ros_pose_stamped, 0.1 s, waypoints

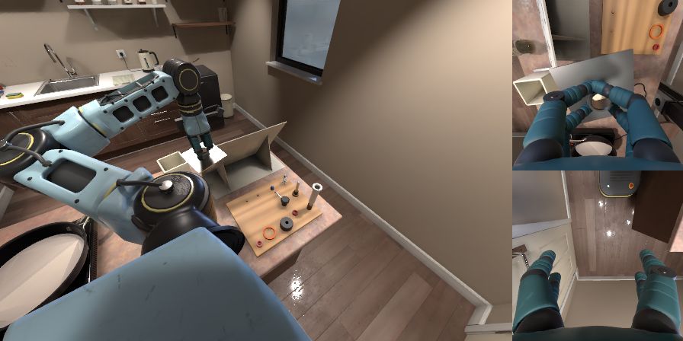R 485 -239 1285, 0 0 -100, 0 100 0, 112, tips 19 -66 131, 19 66 131, -19 66 131, -19 -66 131. L 182 536 1230, 0 0 -100, 1 -100 0, 0, tips 21 -1 123, 19 -7 128, -19 -13 130, -19 21 133. Base. Head 58 45. Camera 95 71 1578, 38 60 -71, 85 -53 0
right_pose: {position: {x: 0.4846, y: -0.2395, z: 1.2847}, orientation: {x: -0.001, y: -1.000, z: 0.000, w: 0.001}}
right_gripper: {position: 0.1117}
right_thumb: {thumb_x: 0.0186, thumb_y: -0.0658, thumb_z: 0.1312}
right_index: {index_x: 0.0186, index_y: 0.0657, index_z: 0.1312}
right_middle: {middle_x: -0.0186, middle_y: 0.0657, middle_z: 0.1312}
right_ring: {ring_x: -0.0186, ring_y: -0.0657, ring_z: 0.1312}
left_pose: {position: {x: 0.1816, y: 0.5358, z: 1.2302}, orientation: {x: 1.000, y: 0.003, z: 0.000, w: 0.001}}
left_gripper: {position: 0.0000}
left_thumb: {thumb_x: 0.0208, thumb_y: -0.0013, thumb_z: 0.1235}
left_index: {index_x: 0.0186, index_y: -0.0073, index_z: 0.1285}
left_middle: {middle_x: -0.0186, middle_y: -0.0128, middle_z: 0.1295}
left_ring: {ring_x: -0.0186, ring_y: 0.0205, ring_z: 0.1327}
base: {forward: 0.0000, left: 0.0000, turn_left: 0.000}
head: {pan: 1.011, tilt: 0.784}

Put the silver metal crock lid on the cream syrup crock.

right_pose: {position: {x: 0.4845, y: -0.2395, z: 1.2848}, orientation: {x: -0.001, y: -1.000, z: 0.000, w: 0.001}}
left_pose: {position: {x: 0.1262, y: 0.6117, z: 1.2376}, orientation: {x: 1.000, y: 0.015, z: -0.002, w: 0.003}}
left_thumb: {thumb_x: 0.0187, thumb_y: -0.0078, thumb_z: 0.1193}
left_index: {index_x: 0.0186, index_y: 0.0220, index_z: 0.1076}
left_middle: {middle_x: -0.0186, middle_y: 0.0192, middle_z: 0.1088}
left_ring: {ring_x: -0.0186, ring_y: -0.0238, ring_z: 0.1050}
base: {forward: 0.0002, left: -0.0003, turn_left: 0.001}
head: {pan: 1.009, tilt: 0.784}
